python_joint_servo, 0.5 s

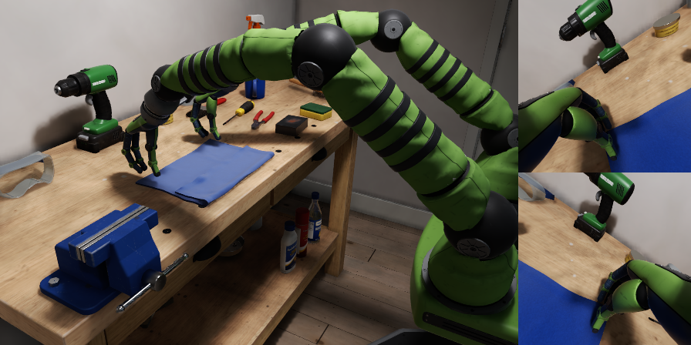R joints -27 54 -7 62 -35 43 38, 800 20 919, -3 0 -100, 100 3 -3, 31, tips 15 18 147, 23 63 144, 6 64 143. L joints 1 37 1 76 -33 34 17, 791 286 919, -3 0 -100, -100 -3 3, 30, tips 15 -18 147, 23 -64 144, 6 -63 143. Torso joints 346. Camera 49 1023 1414, 45 -77 -45, -86 -51 1
right.servo_j([-0.473, 0.940, -0.115, 1.075, -0.618, 0.747, 0.664])
right.gripper.move(0.031)
right.move_thumb(0.015, 0.018, 0.147)
right.move_index(0.023, 0.063, 0.144)
right.move_middle(0.006, 0.064, 0.143)
left.servo_j([0.010, 0.647, 0.019, 1.330, -0.580, 0.595, 0.305])
left.gripper.move(0.030)
left.move_thumb(0.015, -0.018, 0.147)
left.move_index(0.023, -0.064, 0.144)
left.move_middle(0.006, -0.063, 0.143)
torso.move(0.346)

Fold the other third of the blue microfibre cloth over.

right.servo_j([-0.471, 0.957, -0.131, 1.107, -0.628, 0.698, 0.687])
right.move_index(0.023, 0.064, 0.144)
left.servo_j([0.012, 0.670, 0.001, 1.352, -0.592, 0.547, 0.322])
left.move_index(0.023, -0.063, 0.144)
